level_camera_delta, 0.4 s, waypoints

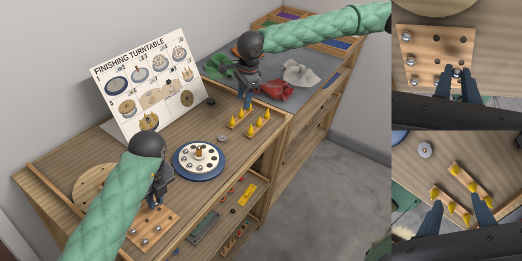R 169 627 856, 0 100 0, -28 0 96, 48. L -111 698 480, 0 100 0, 76 1 65, 17. Camera 761, 0 67 74, 100 0 0

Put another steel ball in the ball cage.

R499500500500500500500 L595481606500500500483
